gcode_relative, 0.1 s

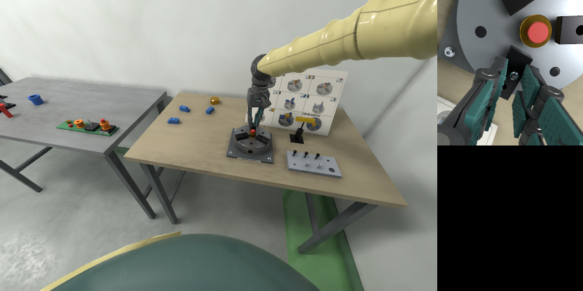R 656 359 100, 0 0 -100, -69 73 0, 18. Base. Head 44 44. Camera 110 57 522, 52 50 -69, 69 -72 0

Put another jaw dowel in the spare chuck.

G91 G1 X-0.1 Y-0.1 Z0.6 A0.0 B0.0 C0.0 S21.8
